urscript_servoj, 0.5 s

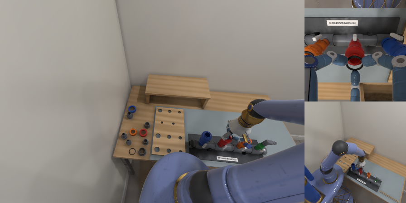R joints 83 26 51 129 -35 38 -66, 334 -213 191, 1 -1 -100, 50 86 0, 29, tips 0 -24 132, 19 11 132, -19 11 133. Torso joints 585. Base. Camera 15 158 843, 61 6 -79, 10 -100 0
servoj([1.4422, 0.4611, 0.8977, 2.2576, -0.6045, 0.6618, -1.1479])
rq_move(203)
set_thumb([0.000, -0.024, 0.132])
set_index([0.019, 0.011, 0.132])
set_middle([-0.019, 0.011, 0.133])
set_torso([0.585])
set_base([0.000, 0.000, 0.0000])

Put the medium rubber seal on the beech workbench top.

servoj([1.5244, 0.3927, 1.0108, 2.2465, -0.5085, 0.7327, -1.2042])
rq_move(229)
set_thumb([0.000, -0.019, 0.130])
set_index([0.013, 0.008, 0.129])
set_middle([-0.012, 0.007, 0.129])
